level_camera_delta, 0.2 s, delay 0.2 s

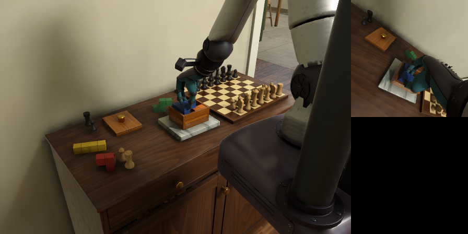R 34 430 822, -1 100 -2, -55 1 83, 19, tips 15 29 124, 24 62 125, 7 63 125, -11 43 56, -22 42 51. Base. Camera 537, 0 51 86, 100 1 0

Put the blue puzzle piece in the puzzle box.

R499503500500501501485t502513496i499492498m500494497r500500500l501500500 B500500500
